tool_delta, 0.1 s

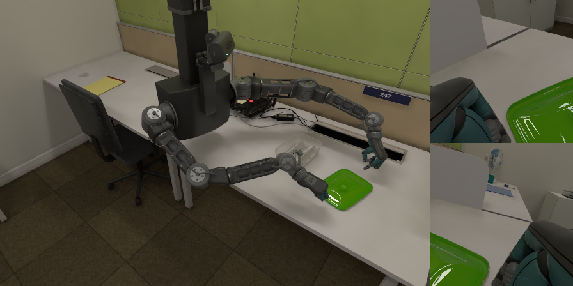R 416 900 782, 43 90 7, 63 -25 -74, 0, tips 21 45 80, 17 48 124, 6 44 74, -10 41 66. L 661 900 941, -39 91 -13, -48 -8 87, 0, tips 21 -44 80, 17 -48 125, 6 -43 75, -10 -40 66. Base. Camera 955, -2 61 79, 100 4 0

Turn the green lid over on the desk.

R497497529499499500500i500501501m500500500r500500500 L491503527499499500500t500500500i500500500m500500500r500500500 B500500500
